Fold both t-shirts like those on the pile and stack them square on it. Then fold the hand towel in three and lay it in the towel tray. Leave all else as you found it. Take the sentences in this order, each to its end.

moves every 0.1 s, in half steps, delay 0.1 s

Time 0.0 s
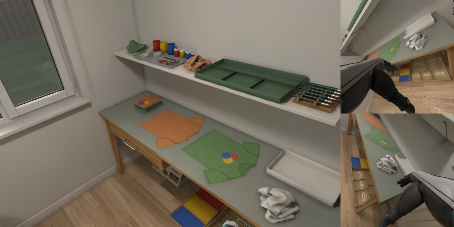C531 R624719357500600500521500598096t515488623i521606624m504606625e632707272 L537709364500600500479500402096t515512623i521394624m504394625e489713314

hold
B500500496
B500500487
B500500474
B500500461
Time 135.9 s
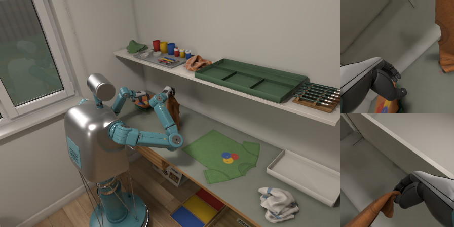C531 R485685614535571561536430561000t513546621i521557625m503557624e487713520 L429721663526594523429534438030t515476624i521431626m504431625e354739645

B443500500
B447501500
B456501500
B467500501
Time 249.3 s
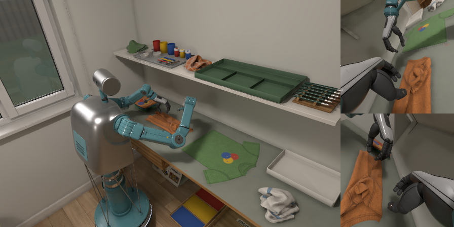C531 R510727614498599514488486598032t515523624i521571625m504570625e491717529 L468727634508600500400508503032t515477624i521429625m504430625e386718660

R517518509493468496500 L557520415501526504500
R515524509493470496500 L560524414501526504500e552464461
R513526509493470496500 L559526418502526502500e549446471
R511530506493470496500 L553528429502526502500e545446470
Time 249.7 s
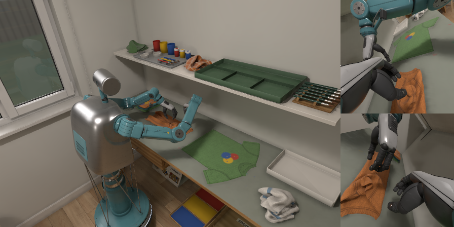C531 R513730616497600508465491593032t515524624i521571625m504570625e492712537 L480731616504600500403504522032t515477624i521429625m504430625e398713650

R507534505493470495500 L544532439499524504500e539454465
R503536505493474495500 L535536456499522504500e529468467
R502536502493476496500 L526538472500520502500e520480473
R500542502496482499500 L517544485500514500500e511492484
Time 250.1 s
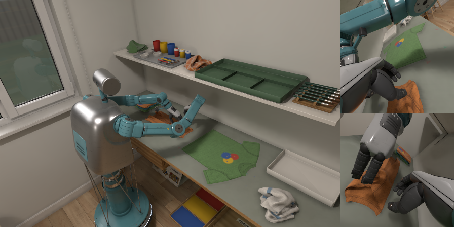C531 R515737617499600502443498582032t515524624i521571625m504570625e492708544 L491738601500600500409500542032t515477624i521429625m504430625e407703643

R500546502498490500500 L510548492e504500493
R500544502500494498500 L505544497500504500500e500498498
R500534502500496498500 L500534500e500498502
R498520502 L500518502e497500504
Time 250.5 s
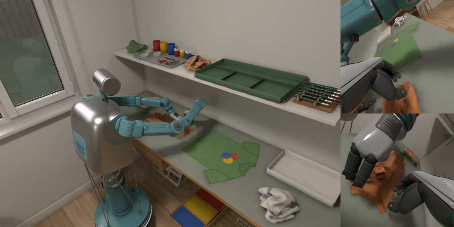C531 R515746617500600500436500576032t515524624i521571625m504570625e490709547 L494748598499600500412499548032t515477624i521429625m504430625e408702640

Le498500502
hold
R500500500
hold
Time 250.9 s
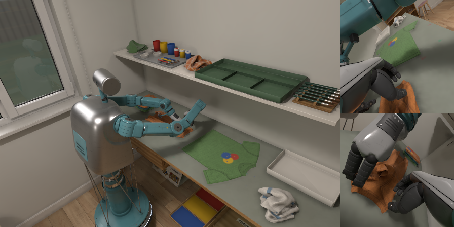C531 R515749618500600500435500576032t515524624i521571625m504570625e490710548 L494750599499600500412499548032t515477624i521429625m504430625e408702640

R500510500 L500510500
R500528498 L500528502e500502500
R501542496 L502538502e500504498
R503544496 L505538505e499510494
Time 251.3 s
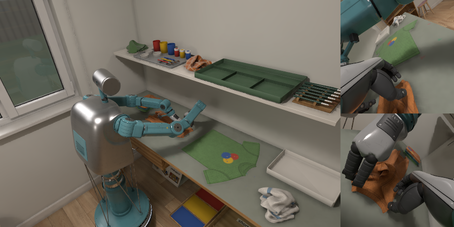C531 R515752617500600500435500576032t515524624i521571625m504570625e489711548 L494753599499600500413499548032t515477624i521429625m504430625e408702640

R501534496 L504530501e498512491
R500518498 L500514500
hold
hold
